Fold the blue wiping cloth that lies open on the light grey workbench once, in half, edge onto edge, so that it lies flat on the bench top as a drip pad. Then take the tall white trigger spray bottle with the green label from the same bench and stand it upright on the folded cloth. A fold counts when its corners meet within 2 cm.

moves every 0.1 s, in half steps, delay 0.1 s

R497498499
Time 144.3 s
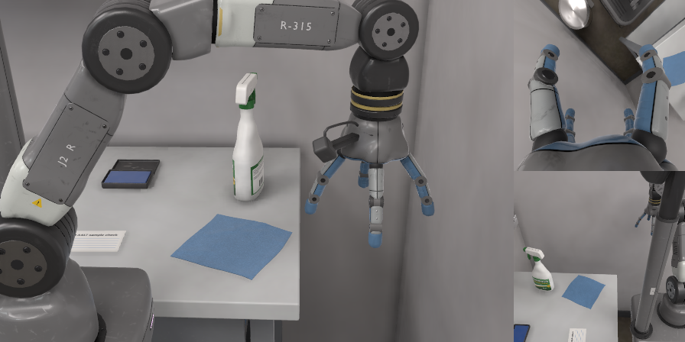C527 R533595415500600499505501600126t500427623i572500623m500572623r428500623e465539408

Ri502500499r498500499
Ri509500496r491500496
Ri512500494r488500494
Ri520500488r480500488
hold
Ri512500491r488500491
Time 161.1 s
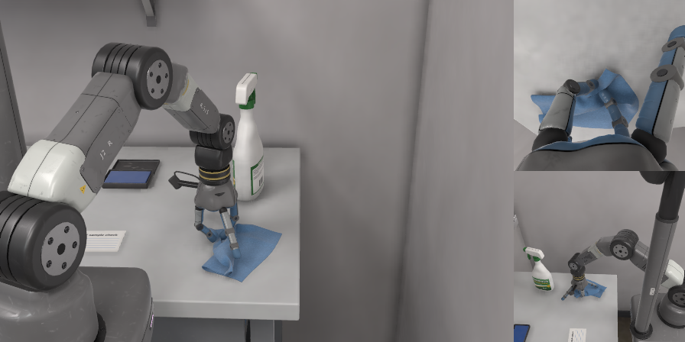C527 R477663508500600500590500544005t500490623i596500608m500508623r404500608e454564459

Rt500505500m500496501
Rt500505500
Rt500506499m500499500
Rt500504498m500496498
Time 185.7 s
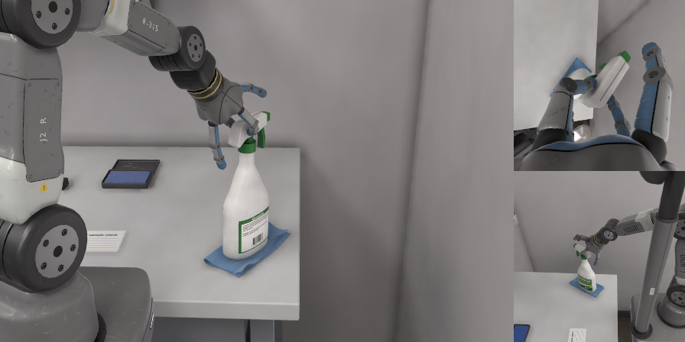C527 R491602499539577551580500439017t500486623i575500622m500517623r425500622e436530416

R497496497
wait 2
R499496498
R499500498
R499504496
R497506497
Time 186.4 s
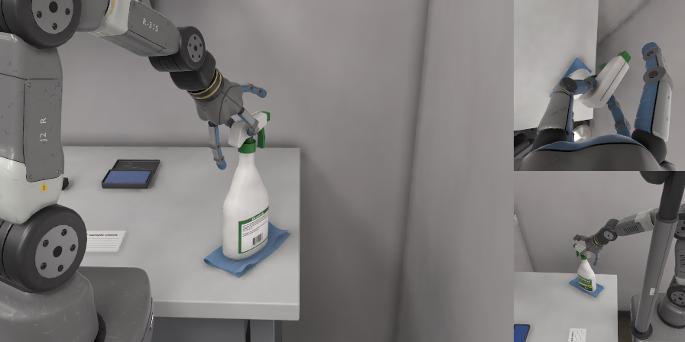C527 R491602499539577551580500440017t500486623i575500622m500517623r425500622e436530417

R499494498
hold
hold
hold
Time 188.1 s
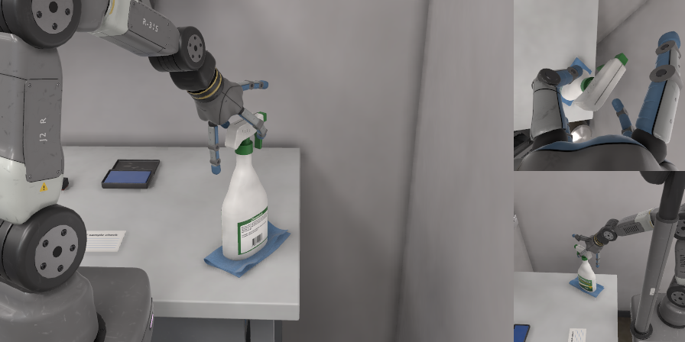C527 R491602499539577551580500439065t500461623i591500613m500539623r410500613e436530417

R486476483i503500497
R481460473i501500499r498500498
R475446466i502500498
R471436463i502500498
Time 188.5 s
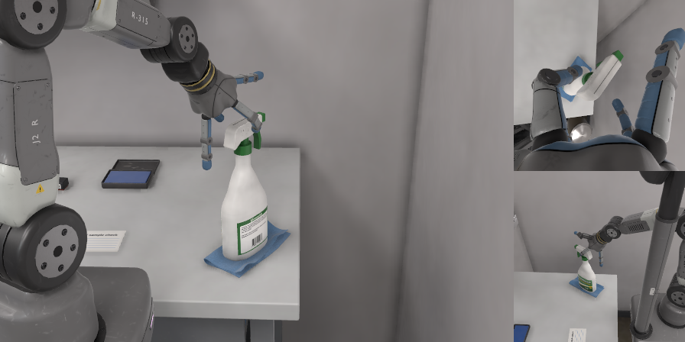C527 R489596495539577551580500439065t500461623i593500611m500539623r405500609e434529412

R468428460i503500497
R471428461
R474432464i503500497
R478442471
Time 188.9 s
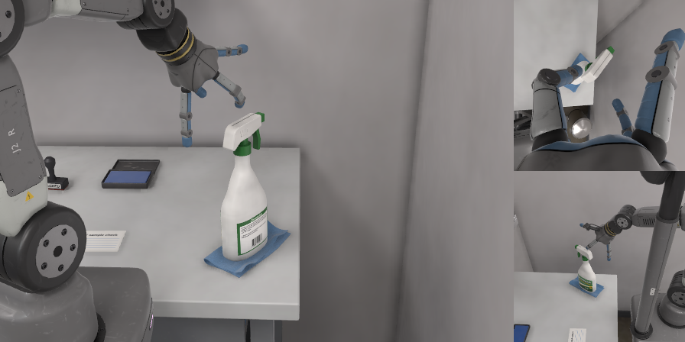C527 R482581487539577551580500439065t500461623i593500612m500539623r404500609e426528400

R483456478
R489470485
R495484491i506500495
hold
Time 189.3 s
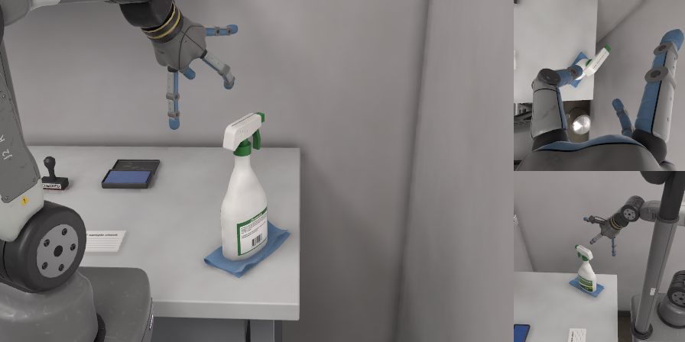C527 R479573483539577551580500439065t500461623i592500612m500539623r404500609e423529395

Ri503500497
Ri502500498
hold
Ri503500497
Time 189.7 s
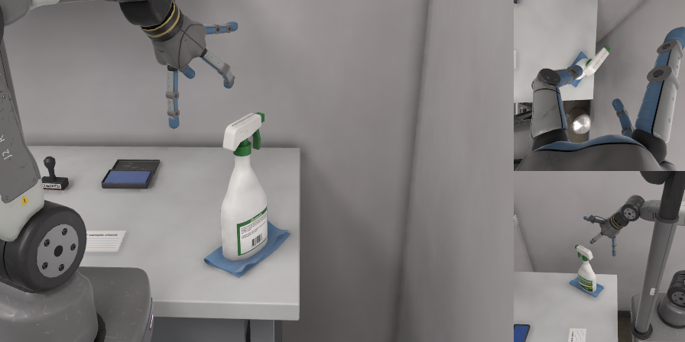C527 R479573483539577551580500439065t500461623i594500610m500539623r404500609e423529394

hold
hold
Ri502500498
hold
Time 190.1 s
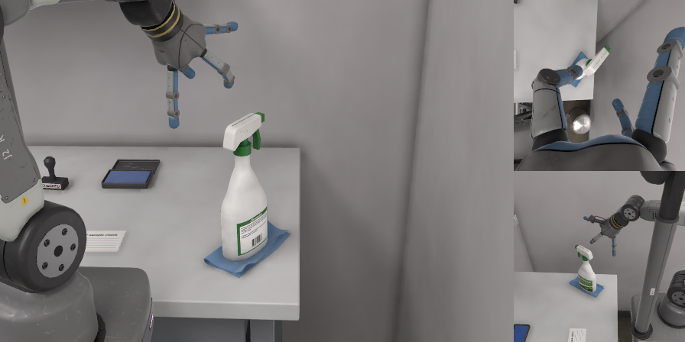C527 R479573483539577551580500439065t500461623i594500610m500539623r404500609e423529394

hold
hold
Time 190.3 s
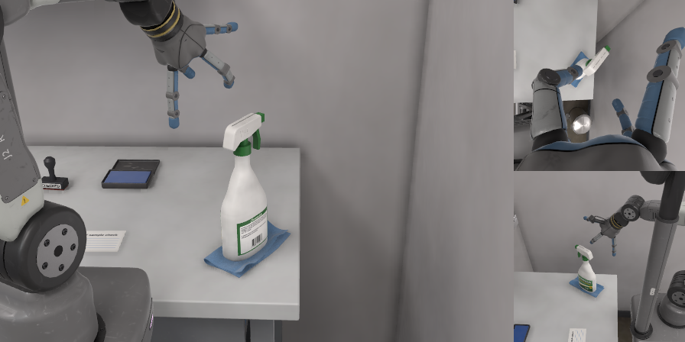C527 R479573483539577551580500439065t500461623i594500611m500539623r404500609e423529394

hold
hold
Ri502500498
hold
hold
hold
Ri502500498
hold
hold
Ri502500498
hold
Ri502500498
Ri502500498
hold
Ri503500497
done
